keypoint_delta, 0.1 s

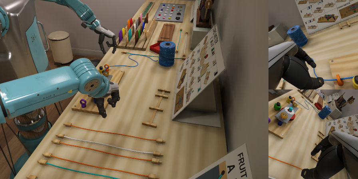R -89 491 562, 0 100 0, 47 0 89, 25, tips 15 19 124, 15 75 125, 7 43 74. L -140 535 1073, 3 96 -26, -99 0 -11, 18, tips 15 -24 124, 15 -70 125, 7 -44 74. Base. Camera 643, -1 59 81, 100 1 0

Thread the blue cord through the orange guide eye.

R500500500502500504498500496t500500500i500499500m500500500 L500483505494502503505502504t500505500i500495500m500500500 B500500500
